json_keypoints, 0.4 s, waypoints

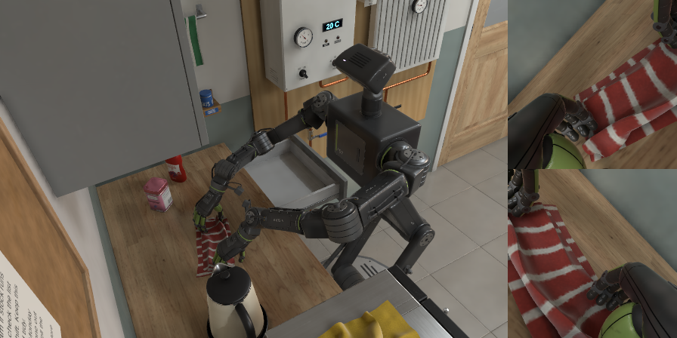R 589 -156 928, 2 1 -100, 97 25 2, 54, tips 15 10 124, 21 79 126, 4 79 125, -13 79 122, -27 81 109. L 592 36 927, 2 0 -100, -97 22 -2, 49, tips 15 -15 124, 21 -79 125, 4 -78 125, -13 -79 122, -28 -82 110. Base. Camera 798 878 2002, -28 -73 -62, -90 43 -9
{"right": {"points": [586.8, -157.5, 1047.6, 553.3, -165.2, 926.8, 624.8, -146.5, 928.4], "thumb": [15.1, 9.9, 124.2], "index": [20.9, 78.6, 125.8], "middle": [3.9, 79.1, 125.1], "ring": [-12.8, 79.1, 121.6], "little": [-27.3, 81.4, 108.8]}, "left": {"points": [590.1, 36.4, 1046.7, 558.7, 43.9, 926.0, 626.0, 28.5, 927.4], "thumb": [15.4, -14.8, 124.0], "index": [21.1, -79.3, 125.1], "middle": [4.5, -78.4, 125.2], "ring": [-12.5, -79.5, 121.8], "little": [-27.8, -82.1, 109.6]}, "base": [0.0, 0.0, 0.000]}

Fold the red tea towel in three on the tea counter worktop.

{"right": {"points": [586.6, -157.3, 1055.1, 553.9, -164.7, 934.3, 624.0, -146.4, 936.0], "thumb": [15.2, 12.1, 124.2], "index": [20.9, 78.9, 125.8], "middle": [4.0, 79.6, 125.8], "ring": [-12.8, 79.4, 121.6], "little": [-27.4, 81.5, 108.8]}, "left": {"points": [590.3, 36.4, 1052.8, 558.3, 44.1, 932.2, 626.3, 28.4, 933.3], "thumb": [15.5, -14.6, 124.0], "index": [21.1, -79.1, 125.0], "middle": [3.5, -79.5, 125.8], "ring": [-12.5, -79.9, 121.8], "little": [-27.7, -82.3, 109.5]}}
